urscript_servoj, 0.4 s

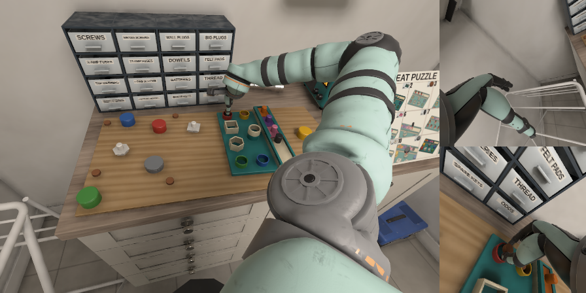R joints 66 106 -84 103 -137 61 -110, 429 -586 59, 0 0 -100, 59 -80 0, 9, tips 13 25 104, 13 55 105, 6 37 53. L joints 115 76 -69 105 125 -108 91, 481 201 369, 0 0 -100, -100 0 0, 81, tips 13 10 103, 18 -89 104, 3 -90 105. Torso joints 272. Base. Head -52 42. Camera 94 -67 491, 39 -58 -71, -78 -62 8
servoj([1.1460, 1.8453, -1.4707, 1.7925, -2.3916, 1.0716, -1.9240]) # right
rq_move(227) # right
set_thumb([0.013, 0.025, 0.104]) # right
set_index([0.013, 0.055, 0.105]) # right
set_middle([0.006, 0.037, 0.053]) # right
servoj([2.0079, 1.3187, -1.1960, 1.8338, 2.1866, -1.8809, 1.5904]) # left
rq_move(0) # left
set_thumb([0.013, 0.010, 0.103]) # left
set_index([0.018, -0.089, 0.104]) # left
set_middle([0.003, -0.090, 0.105]) # left
set_torso([0.272])
set_base([0.000, 0.000, 0.0000])
set_head([-0.8989, 0.7379])

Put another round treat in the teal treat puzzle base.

servoj([1.1427, 1.8439, -1.4722, 1.7913, -2.3922, 1.0652, -1.9190]) # right
rq_move(255) # right
set_thumb([0.013, 0.029, 0.103]) # right
set_index([0.014, 0.051, 0.104]) # right
set_middle([0.006, 0.037, 0.055]) # right
servoj([2.0070, 1.3181, -1.1961, 1.8325, 2.1859, -1.8803, 1.5894]) # left
set_base([0.000, 0.000, 0.0003])
set_head([-0.8968, 0.7370])
